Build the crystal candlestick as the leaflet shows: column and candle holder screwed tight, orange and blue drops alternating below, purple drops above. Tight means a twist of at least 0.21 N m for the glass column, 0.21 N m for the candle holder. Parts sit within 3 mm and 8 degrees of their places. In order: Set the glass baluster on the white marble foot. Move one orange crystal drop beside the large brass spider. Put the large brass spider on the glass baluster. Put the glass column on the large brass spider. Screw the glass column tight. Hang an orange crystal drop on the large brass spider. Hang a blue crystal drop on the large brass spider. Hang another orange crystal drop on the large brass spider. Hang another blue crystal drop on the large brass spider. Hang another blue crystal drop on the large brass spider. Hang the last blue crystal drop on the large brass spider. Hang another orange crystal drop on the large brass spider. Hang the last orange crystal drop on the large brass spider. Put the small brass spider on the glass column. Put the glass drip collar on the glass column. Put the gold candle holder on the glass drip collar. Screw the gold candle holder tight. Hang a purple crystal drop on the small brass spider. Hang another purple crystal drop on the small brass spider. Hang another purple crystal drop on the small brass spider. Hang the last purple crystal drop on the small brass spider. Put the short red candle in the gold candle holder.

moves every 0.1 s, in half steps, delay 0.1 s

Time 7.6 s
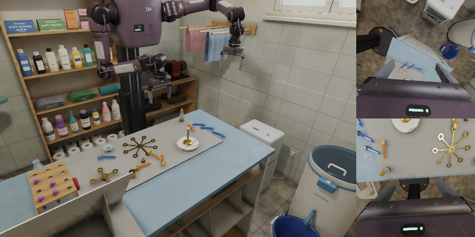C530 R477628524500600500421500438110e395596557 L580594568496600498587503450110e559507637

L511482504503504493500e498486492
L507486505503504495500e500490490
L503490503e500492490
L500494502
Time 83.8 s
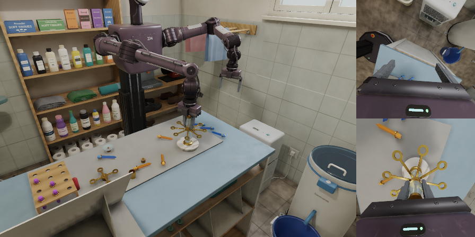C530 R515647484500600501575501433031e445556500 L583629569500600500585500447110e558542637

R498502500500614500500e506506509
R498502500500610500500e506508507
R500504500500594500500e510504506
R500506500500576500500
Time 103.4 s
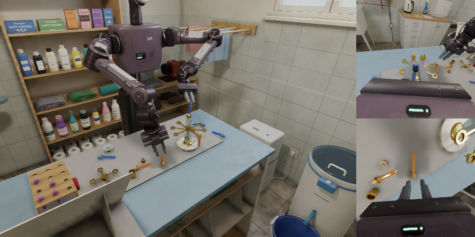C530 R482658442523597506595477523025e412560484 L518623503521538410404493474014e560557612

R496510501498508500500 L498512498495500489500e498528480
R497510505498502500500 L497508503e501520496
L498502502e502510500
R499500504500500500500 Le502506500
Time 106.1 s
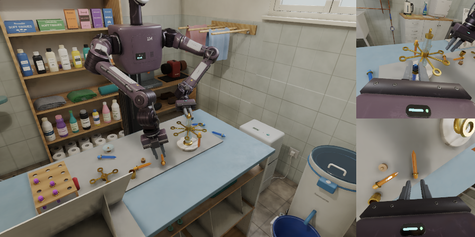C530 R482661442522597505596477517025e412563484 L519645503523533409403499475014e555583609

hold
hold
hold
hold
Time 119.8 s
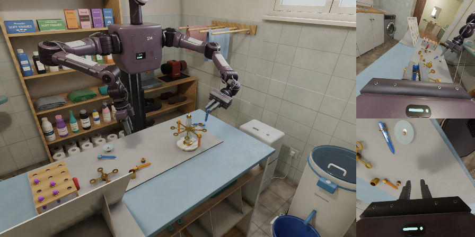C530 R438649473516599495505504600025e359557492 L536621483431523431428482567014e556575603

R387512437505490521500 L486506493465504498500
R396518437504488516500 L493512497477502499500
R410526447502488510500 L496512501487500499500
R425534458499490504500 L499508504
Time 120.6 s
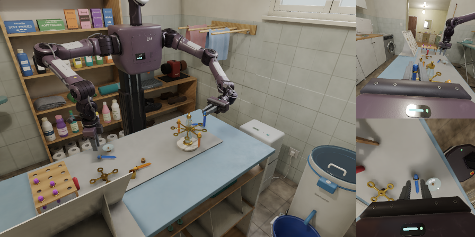C530 R404660454500600500492500600025e352559497 L534624481429508430430500571014e552585602

R500504502
hold
hold
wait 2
R500498502 L502498502
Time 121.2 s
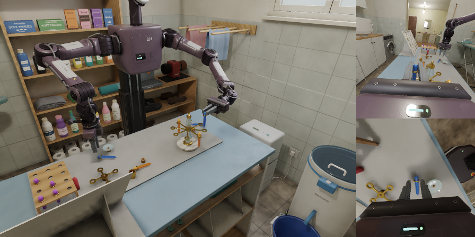C530 R404661454501600500492500600025e352560497 L534624481429508430430500571014e552585602

R502498502
L500498502
hold
hold
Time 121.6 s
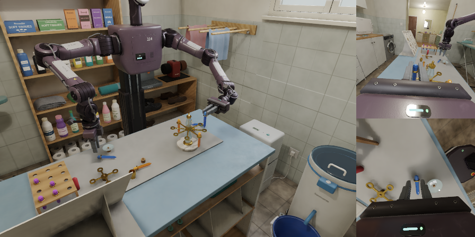C530 R404661454501600500492500600025e352560497 L534624480429508430430500571014e552585601

L503506503
L504518501502500500500
L502526500
L500530502
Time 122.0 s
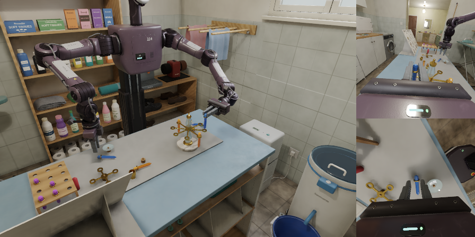C530 R404661454501600500492500600025e352560497 L535627480429508430430500571014e551586600

L499536504
L499542506
L499550506
L499554504
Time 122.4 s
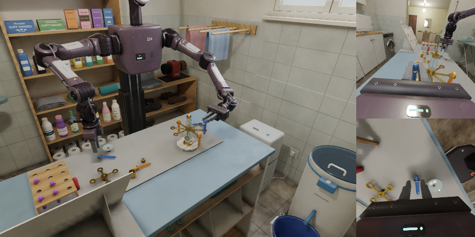C530 R404661454501600500492500600025e352560497 L535636480429509430430500571014e548590597

L498542502
L498526502
L499514504
L499508504500500500515
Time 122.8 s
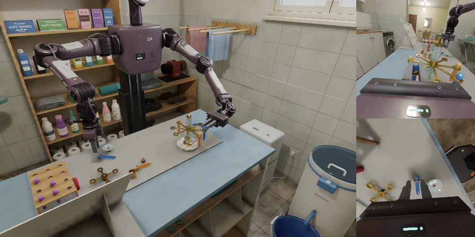C530 R404661454501600500492500600025e352560497 L535645480429509430430500571014e543595592

L498502502500500500511
hold
hold
hold
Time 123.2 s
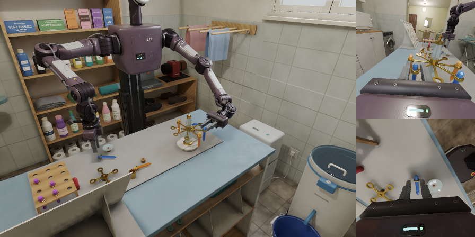C530 R404661454501600500492501600025e352560497 L535646480429509430430500571027e542596591

hold
hold
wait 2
R499510506
R498524509
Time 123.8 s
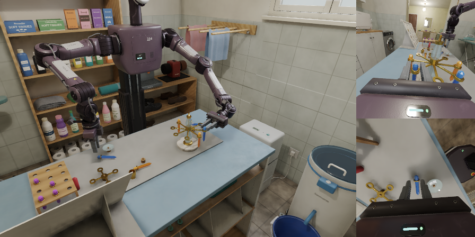C530 R404661454501600500492500600025e352560497 L535646480429509430430499571025e542595591

R495540507e516498488
R495548503e525502482
R498542500e523508485
R499530504
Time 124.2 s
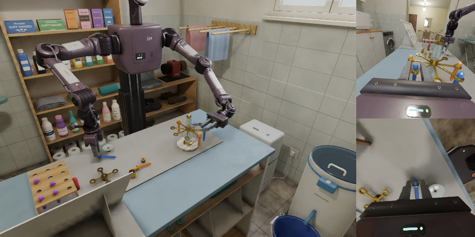C530 R404669454500600500492500600025e355560495 L535646480429509430430500571025e541595591

R499516504
R499508504
hold
hold
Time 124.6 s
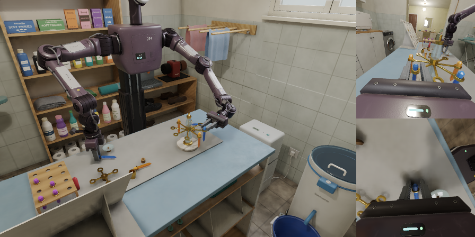C530 R403675455501600500492500600025e356561494 L535646480429509430430499571025e542595591

R500498502500500500482
hold
hold
hold
hold
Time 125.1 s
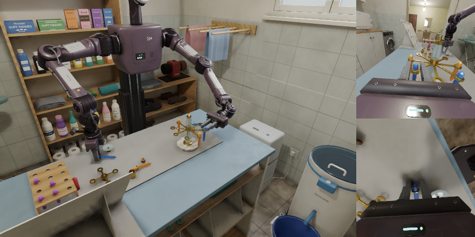C530 R403675455501600500492500600025e356562494 L535646480429509430430499571025e541595591

hold
R498494502
R498484502
R501474504
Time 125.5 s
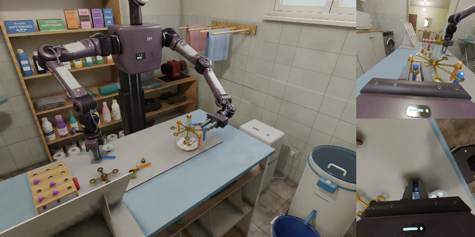C530 R403675455500600500492500600014e356561494 L535646480429509430430499571025e541595591

R501470504
R501468504
R501476504
R503486503
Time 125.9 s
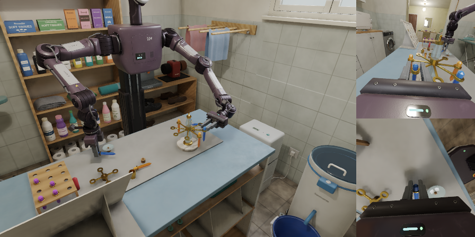C530 R403669455501600500492500600014e354560496 L535646480429509430430499571025e541595591

L499498504
hold
hold
hold
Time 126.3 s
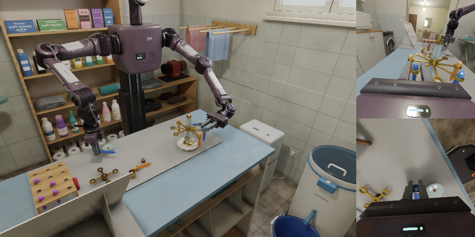C530 R404667455500600500492500600014e353560496 L535646480429509430430499571025e541595591

R511492504503508495500 L509488512
R528484504506518492500 L517480519502500502500
R551474507511534485500 L521468528514500507500
R574466508518550480500 L519462539530500514500
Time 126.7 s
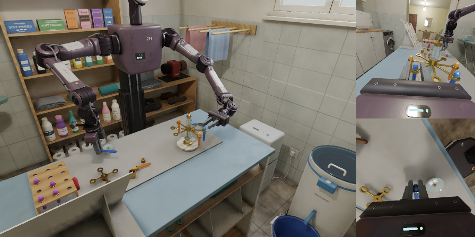C530 R408665455505600503502497600014e354560496 L537643482429510430430497571025e544594593

R593460512527562475500 L513468548555496525500
R606454517535570474500 L506482552575492532500
R611452520542572476500 L507502558582488535500
R615448519547572479500 L508518562583484532500
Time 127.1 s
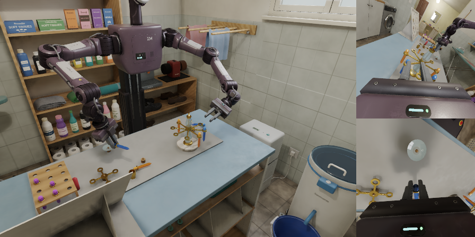C530 R430656457529594517546471584014e358560493 L540638492429527435432453556025e554583604

R617446519551570482500 L508526564585480530500
R617444517556566485500e542508478 L508526564584474528500
R612446514561562488500 L506528564583468524500e505484503
R609446510563558490500 L505528567581466521500
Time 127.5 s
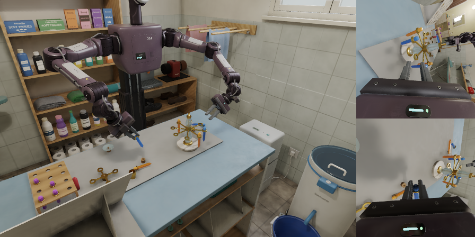C530 R456644460553579532572439532014e365562489 L542644506431550448441419499025e557575609

R607448511568554493500 L505528569580462517500
R609448512572550494500 L507526568579456515500
R612450514575546495500 L509526568578450511500
R614446513580540498500 L509526566576448508500
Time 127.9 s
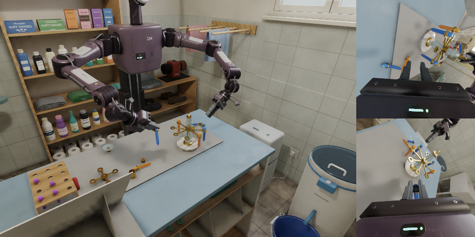C530 R481633462572554543569435468014e375569486 L544650521438570464462434435025e558573612

R611442512582534500500 L510530561572446502500
R605444511582528502500 L511536557569444499500
R586464509576522501500 L506534546559448497500
R565488508566516501500 L504530534546456496500
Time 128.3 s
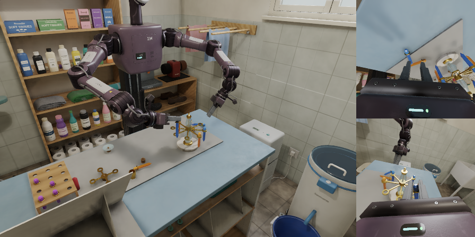C530 R505621463583524549555471422014e390580486 L547657534450585483499479402025e559573613

R543506507548508502500 L499524525532468495500
R524514505531504501500 L497518515520482496500e497500478
R512512506515502501500 L497512507510492498500e497494478
R503508505504502501500 L496508501e498492482
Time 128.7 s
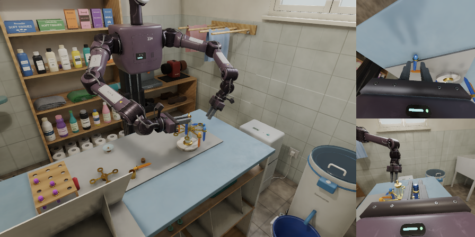C530 R514623464586508550550499413014e402588488 L548663538455589491519500402025e558574611

hold
hold
L498498502
hold
hold
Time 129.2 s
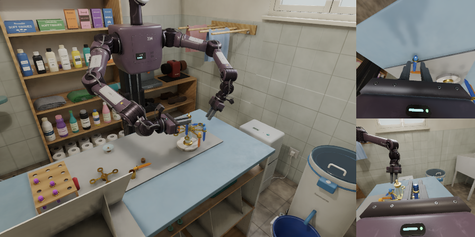C530 R515624464587508549549500413014e403589489 L547664538455589492520501402025e558573610

hold
R497498503 L496498501
R495498503
L496500501
hold
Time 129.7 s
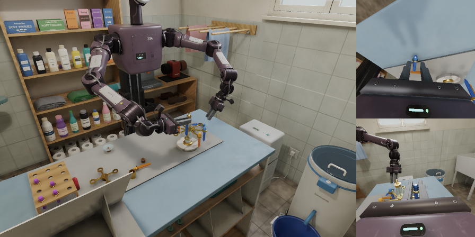C530 R514624464587509549549500413014e403589489 L547664538455589492520501402025e558573610

hold
hold
R499504506497500497500
R500512508495500495500
R499522506
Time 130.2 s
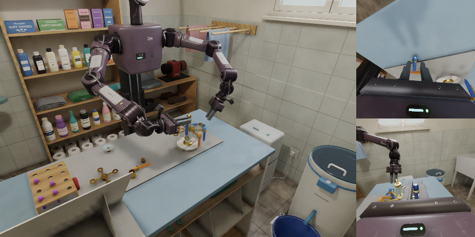C530 R514624464587508549550498413014e403589489 L547664538455589492519501402025e558573610

R499528504
R499536504
R499544504
R497552505498500500500
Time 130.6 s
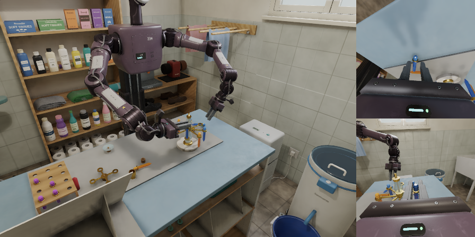C530 R515631465587508549550497413014e406591490 L547664538455589492519501402025e558573610

R499554504
R499542504
R497526505
R497514503
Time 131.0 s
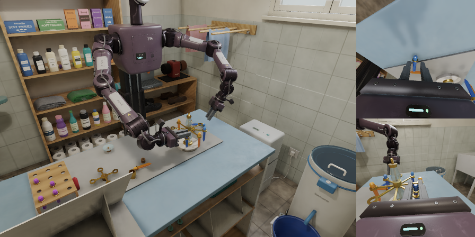C530 R515643465587508549550496413014e413593492 L547664538455589492519501402025e558573610

R497506503500500500514
R497502503500500500511
hold
hold
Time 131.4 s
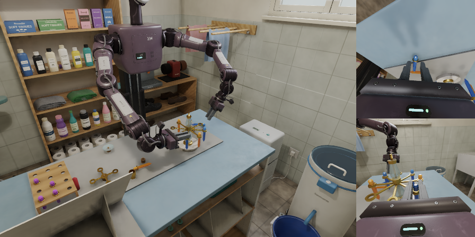C530 R515644465586508550550496413014e416594493 L547664538455589492520500402025e558573610

hold
hold
L497496503
hold
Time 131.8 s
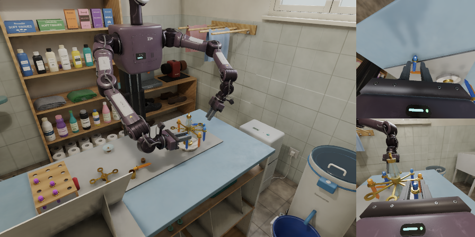C530 R515645465587508549550496413025e416594493 L547664537455589492519501402025e558573610

hold
hold
L494508501
L490520502
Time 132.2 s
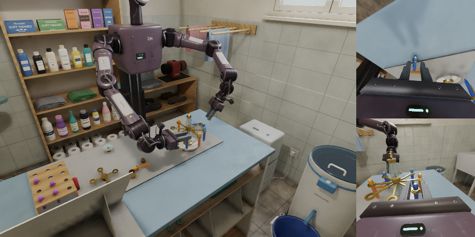C530 R515645465587508549550496413025e416594493 L547664538455589492520500402025e558573610

L486536501
L484546500498502500500
L486540501
L490526500
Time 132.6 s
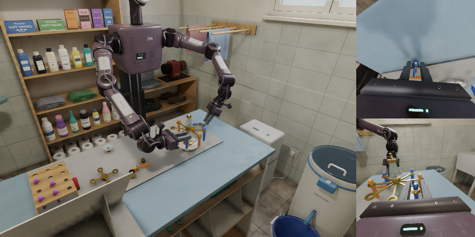C530 R515645465587508549550496413025e416594493 L544673537455589492519500402025e557577609

L492514500
L494508501
hold
hold
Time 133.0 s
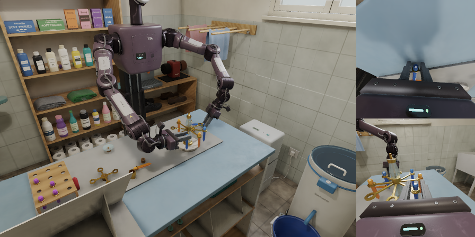C530 R515645465587508549550496413025e416594493 L543676537455589491519500402024e556579608

L498498500500500500482
R497496505
hold
hold
hold
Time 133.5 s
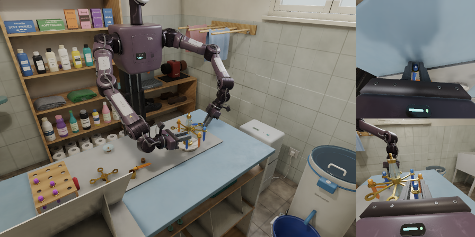C530 R515645465587508549550496413025e416594493 L543676537455589491519500402015e556579607

hold
hold
L501486504
L505474503
L507468503
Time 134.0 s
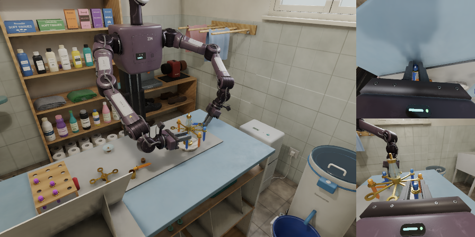C530 R515645465587508549550496413025e416594493 L544674537455589491519500402014e556579608

L505470505
L505476505
L503484503
hold
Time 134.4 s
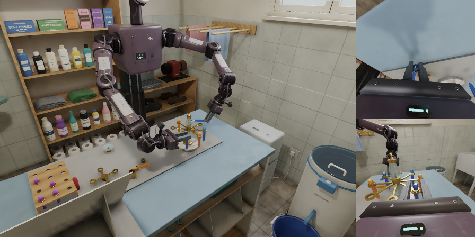C530 R515645465587508549550496413025e416594493 L545668538455589491519500402014e557576610

hold
hold
R488490501 L492490494495502495500
R478482495 L482482486488506491500
R466470487495502505500 L467466471476512485500
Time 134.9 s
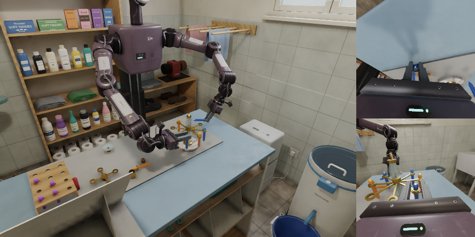C530 R514645464587508549550496413025e415593493 L545668537456589490518498402014e558575611

R457460483489504513500 L453450457466518477500
R446466477478508521500 L443436447458522468500
R437482475468510532500 L437428438454526461500
R428502471463512537500 L438424434455526457500e504478499
